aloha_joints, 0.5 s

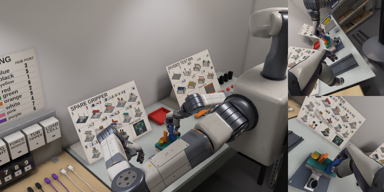R joints 44 24 -72 112 15 -89 76, 482 -18 144, -1 6 -100, 100 -2 -1, 5, tips 16 31 124, 17 58 125, 7 45 63, -10 43 56, -22 41 51. L joints 26 71 -41 108 103 -64 -66, 415 297 168, 0 0 -100, -8 100 0, 67, tips 15 -6 124, 24 -88 126, 7 -88 126, -10 -40 66, -22 -39 59. Torso joints 817. Base. Camera -325 947 1059, 63 -60 -50, -69 -72 0
[0.446, 1.238, -0.712, 1.876, 1.797, -1.113, -1.149, 0.70, 0.015, -0.006, 0.124, 0.024, -0.088, 0.126, 0.007, -0.088, 0.126, -0.010, -0.040, 0.066, -0.022, -0.039, 0.059, 0.761, 0.424, -1.253, 1.962, 0.257, -1.562, 1.332, 0.06, 0.016, 0.031, 0.124, 0.017, 0.058, 0.125, 0.007, 0.045, 0.063, -0.010, 0.043, 0.056, -0.022, 0.041, 0.051, 0.817, 0.000, 0.000, 0.000]

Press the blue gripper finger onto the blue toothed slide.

[0.446, 1.238, -0.712, 1.877, 1.797, -1.113, -1.148, 0.70, 0.015, -0.006, 0.124, 0.024, -0.088, 0.125, 0.007, -0.089, 0.126, -0.010, -0.040, 0.066, -0.022, -0.039, 0.059, 0.753, 0.424, -1.258, 1.952, 0.248, -1.550, 1.333, 0.00, 0.019, 0.054, 0.116, 0.021, 0.037, 0.116, 0.007, 0.045, 0.063, -0.010, 0.044, 0.056, -0.021, 0.041, 0.052, 0.817, 0.000, 0.000, 0.000]
